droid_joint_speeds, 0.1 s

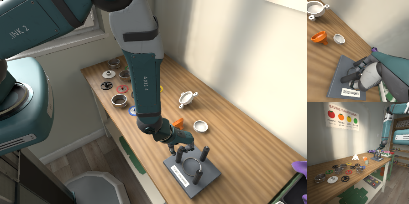R joints 23 58 120 -36 -11, 499 -178 95, -2 -12 -99, 97 -24 1, 20, tips 15 23 125, 15 70 125, 6 46 81. Torso joints 823. Camera 259 -436 718, 30 62 -72, 90 -43 0

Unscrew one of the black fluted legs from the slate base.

[0.03, -0.01, -0.03, 0.07, 0.23, 0.79, 0.000, 0.000, 0.000, 0.000, 0.000, 0.000, 0.001, -0.006, -0.014, 0.001]
